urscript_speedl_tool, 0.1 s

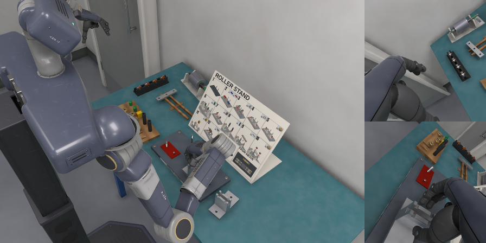R 50 1028 774, -1 100 1, -61 -1 79, 40, tips 15 19 124, 24 74 126, 6 74 125, -10 41 64, -22 40 58. L -386 764 1281, 0 100 0, -79 0 -61, 96, tips 15 11 123, 23 -104 125, 6 -106 125, -10 -40 66, -22 -39 60. Base. Camera 1130, 0 71 70, 100 0 0

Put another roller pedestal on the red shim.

speedl(in_tool([0.029, -0.025, -0.112, 0.00, 0.00, 0.26]), a=5) # right
rq_move(148) # right
set_thumb([0.000, 0.000, 0.000]) # right
set_index([0.000, 0.000, 0.000]) # right
set_middle([0.000, 0.000, 0.000]) # right
set_ring([0.000, 0.000, 0.000]) # right
set_little([0.000, 0.000, 0.000]) # right
speedl(in_tool([0.000, 0.000, 0.000, 0.00, 0.00, 0.00]), a=5) # left
rq_move(0) # left
set_thumb([0.000, 0.000, 0.000]) # left
set_index([0.000, 0.000, 0.000]) # left
set_middle([0.000, 0.000, 0.000]) # left
set_ring([0.000, 0.000, 0.000]) # left
set_little([0.000, 0.000, 0.000]) # left
set_base([0.000, 0.000, 0.00])
